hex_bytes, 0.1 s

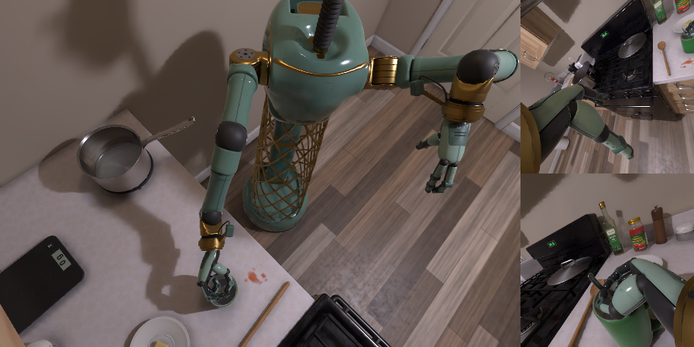R -45 774 46, 64 37 -67, -72 -1 -69, 0, tips 16 30 90, 16 45 91, 5 37 55. L 367 522 278, 0 100 0, 0 0 100, 81, tips 13 10 103, 18 -89 104, 3 -89 105. Camera 875, 4 90 44, 100 -5 0

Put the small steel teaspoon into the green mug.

800800800800800800FE7800800800800800800800800800800800800800800800000800800800800800800800800800
